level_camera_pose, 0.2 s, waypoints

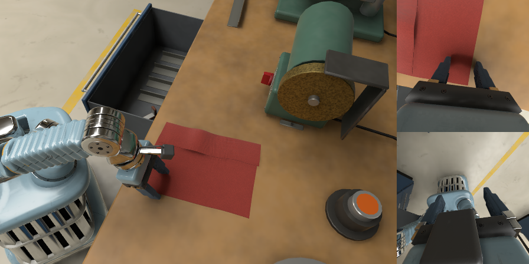R -649 633 16, 0 100 0, -89 0 -45, 94. L -67 675 283, 39 92 -5, -25 5 -97, 55. Camera 1574, 4 84 54, 100 -4 0
R338658254500600500411500455094 L483669321539592495475505403055

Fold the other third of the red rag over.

L484669323539592495475506403055
